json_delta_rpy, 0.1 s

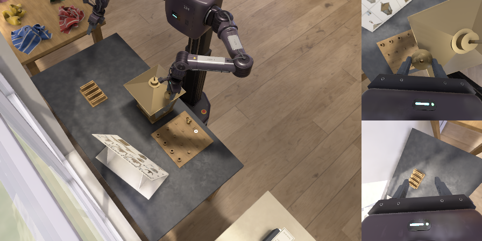R 452 -421 394, 42 -22 -88, -86 -41 -31, 69. L 449 196 327, 15 -12 -98, -57 -82 1, 54. Base. Camera 1183 762 1725, -40 -26 -88, -64 77 7

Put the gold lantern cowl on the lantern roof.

{"right": {"position": {"x": 0.1, "y": -0.5, "z": -0.2}}, "left": {"position": {"x": -0.7, "y": -20.0, "z": 17.2}, "grip": 0.40}}
